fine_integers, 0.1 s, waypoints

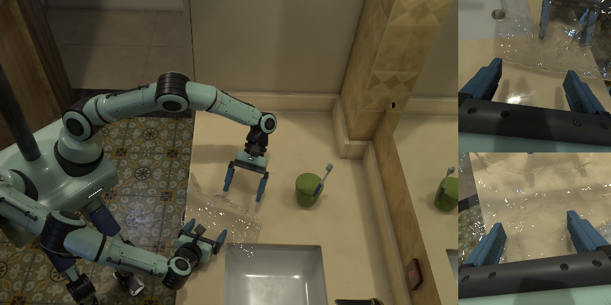R 397 260 802, -38 81 -45, 90 43 0, 93. L 398 402 857, 34 -70 -62, -90 -43 0, 93. Camera 918 -158 1961, -46 45 -77, 69 73 1
39668,25968,80218,-11280,-17865,-6934,9266,39775,40183,85712,20980,-13169,10089,9339

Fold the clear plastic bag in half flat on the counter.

39657,25980,80048,-11311,-17892,-6900,9267,39771,40207,85698,20983,-13162,10088,9339
